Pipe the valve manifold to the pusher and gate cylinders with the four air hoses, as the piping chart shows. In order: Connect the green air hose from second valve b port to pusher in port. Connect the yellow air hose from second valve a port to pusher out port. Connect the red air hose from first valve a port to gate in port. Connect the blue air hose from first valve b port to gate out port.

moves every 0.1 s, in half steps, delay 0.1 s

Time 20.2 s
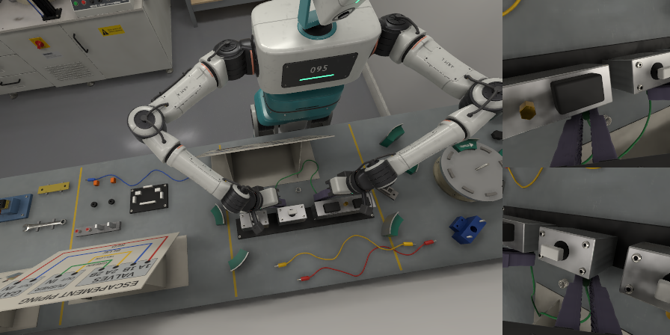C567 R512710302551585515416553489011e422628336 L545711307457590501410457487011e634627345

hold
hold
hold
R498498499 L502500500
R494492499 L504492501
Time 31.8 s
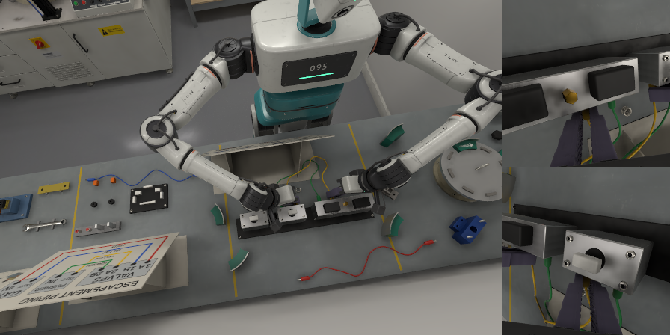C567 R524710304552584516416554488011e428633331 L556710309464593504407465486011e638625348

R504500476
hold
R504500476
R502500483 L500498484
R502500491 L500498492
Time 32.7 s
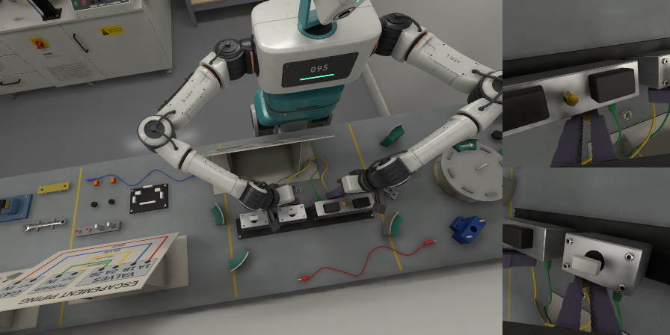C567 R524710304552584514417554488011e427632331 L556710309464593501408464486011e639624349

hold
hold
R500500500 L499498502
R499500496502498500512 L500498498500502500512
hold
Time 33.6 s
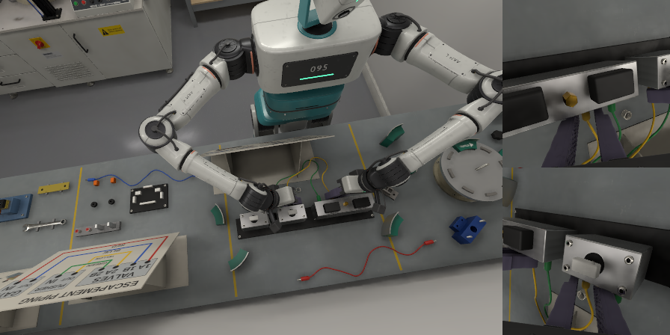C567 R525710303552584515417554487023e428632331 L556710308464593502408464487023e639624349

R498500500 L502498500
R494492499 L504490501
R487480499 L509478502
R481466498500502502500 L514464505500498500500
R477454497502504501484 L520452505502494500527
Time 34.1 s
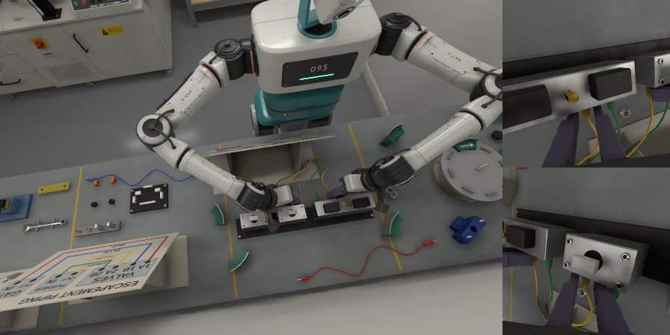C567 R522706303552584514417554488023e425631333 L558706309464593501408464486023e641622350

R481450497507510502500 L526452504504486499500
R490450492511518503500 L531458501503480497500
R500452490516524506500 L535466500503474497500e518470524
R505454488518528506500 L536470497505466497500
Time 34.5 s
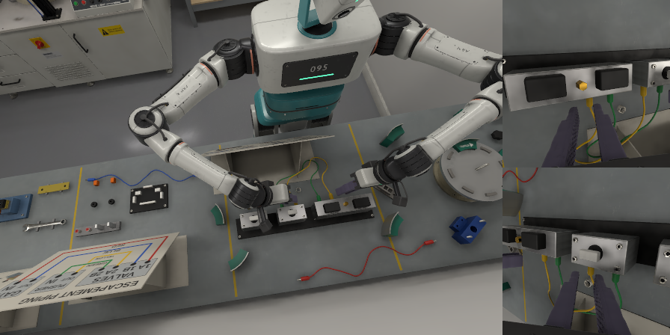C567 R519695302552584514415552503004e424626334 L564696309465594498410466472045e645617356

R509456487516530506500 L538474497507464494500
R510460483516530506500 L540476494505464495500
R513470476514532505500e517472492 L544482487505466497500
R518484471508534506500 L549490480505466497500
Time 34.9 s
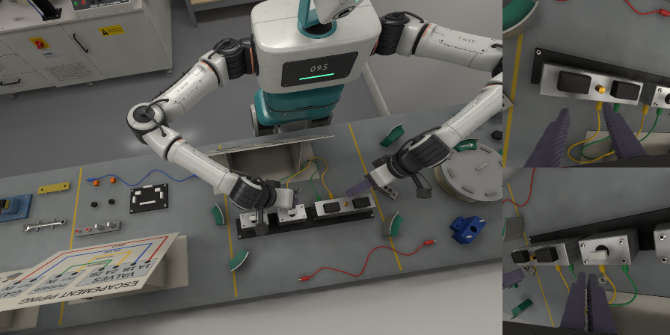C567 R521686298551585512416546529005e426620333 L573691307469595493421470447050e649612361

R520496464503534505500 L553496473503464497500
R521504460499534504500 L556500470501464498500
R523508457497534505500 L560502467502464500500
R523508457497536505500 L559502465504464499500e507494513
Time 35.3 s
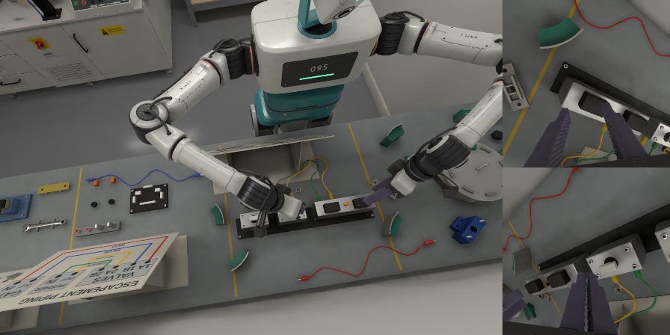C567 R526687289549587500425542551005e431617330 L585691301473595487438473427050e652612365

R522508455497536505500 L559502465503464497500
R522508455497534505500 L560502467501464498500
R522508455497534505500 L560502467501464498500
R521510458497536505500e542474486 L560502467503464497500
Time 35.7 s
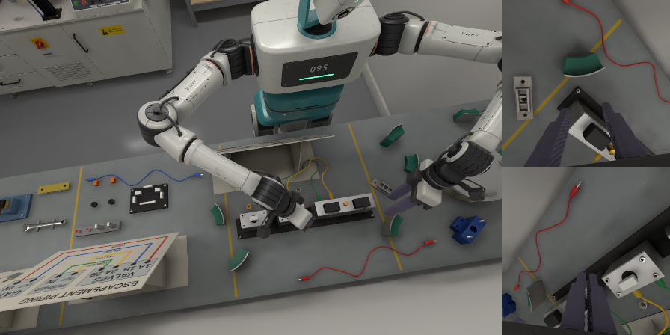C567 R532689278543589484442540571005e439613327 L600691292480596482463475410050e653612367

R522512455497536505500e548472486 L562504466503464497500
R523516451497536505500 L563510464503464497500
R526526446496536507500 L566518459503464497500
R528534438494534508500 L567526455505464497500
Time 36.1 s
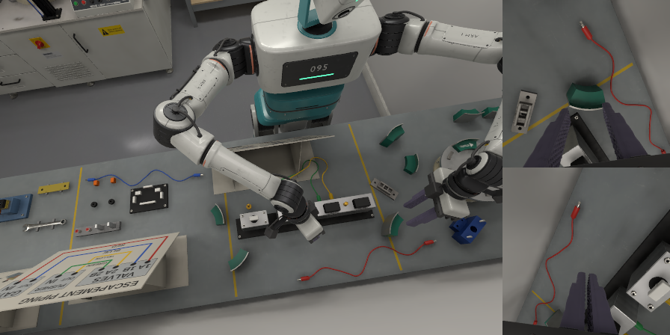C567 R536693269534590473458540582005e452609323 L613693285486597481486479403050e653613365

R529544433494534508500 L571534452505464497500
R528548431494534508500 L572536449505464497500
R529548433492532508500 L569536452507466496500
R526544440492528508500 L561534456507470496500
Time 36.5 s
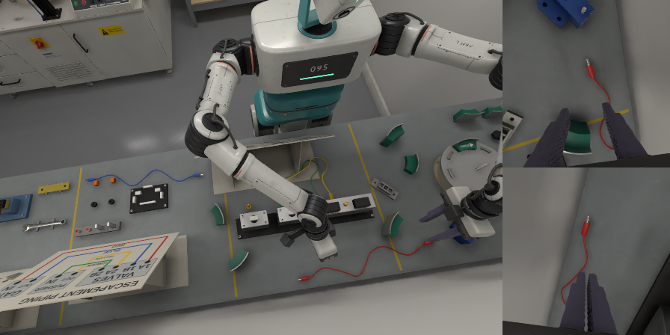C567 R542702254520591463477542588005e471614318 L628701274492598483512484402050e647618357

R518534456495522505500 L545528466503478495500
R509522471496514501500 L528518479501486496500
R503510487 L512506491500492498500
R501504496498502500500
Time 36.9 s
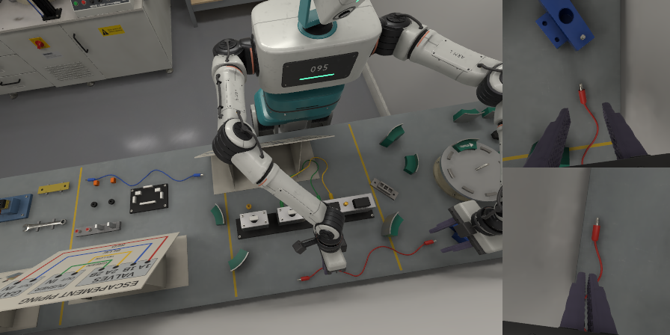C567 R545708247514590458487543589005e481619317 L635705269496599485524486404050e643622352

R500502500
L501500498
hold
L498500500
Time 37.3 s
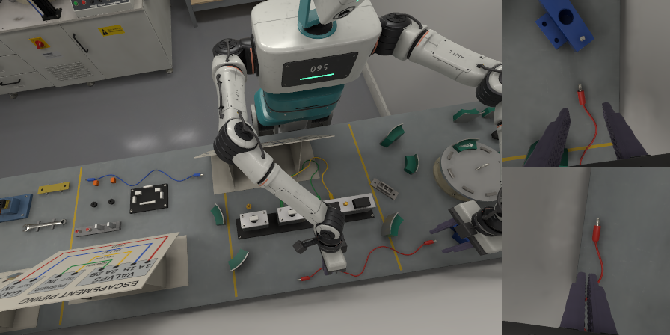C567 R545708247513590458487544589005e481620317 L635705269496599485524486404050e643622352

hold
R500502500
R502512493499500502500
R505524486497502505500
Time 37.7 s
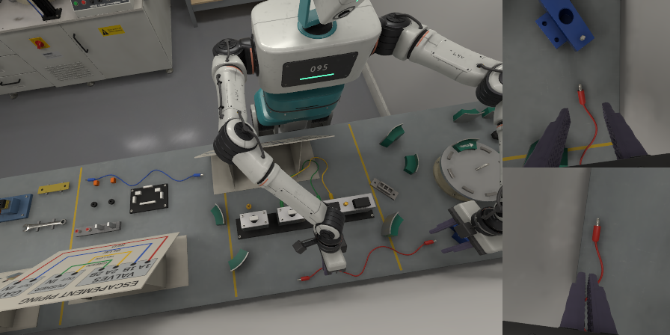C567 R545709246513590458487544589005e482620317 L635705269497599485524486404050e643622352

R508536484495504505500
R508542484495504503500e525542500
R504540491497502503500
R500532498
